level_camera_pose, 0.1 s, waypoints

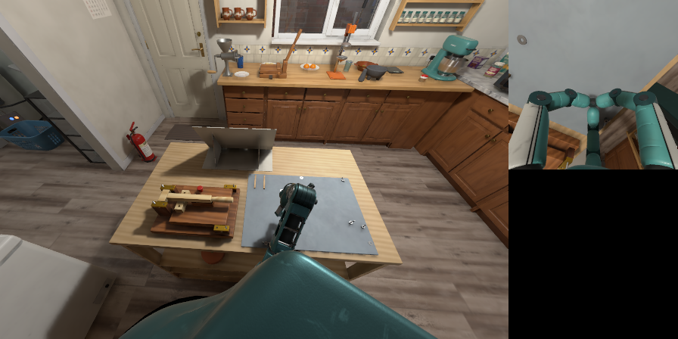R 142 652 344, 1 100 0, 0 0 -100, 12, tips 0 -14 137, 12 7 137, -12 7 137. Base. Head -56 48. Camera 749, 0 74 67, 100 0 0
R535663336501600500500500400012t500500500i500500500m500500500 B500500500 E500500

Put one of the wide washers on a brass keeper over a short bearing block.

R505662333500600500528500404000t500503498i495497497m505497497 E504500
